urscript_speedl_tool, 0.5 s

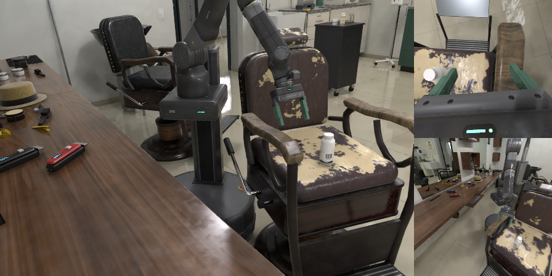R 288 454 1123, 19 87 -45, -92 0 -40, 100. Camera 674, -2 41 91, 100 6 0

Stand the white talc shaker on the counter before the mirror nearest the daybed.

speedl(in_tool([-0.026, -0.229, 0.007, 0.18, 0.07, -0.32]), a=5)
rq_move(23)
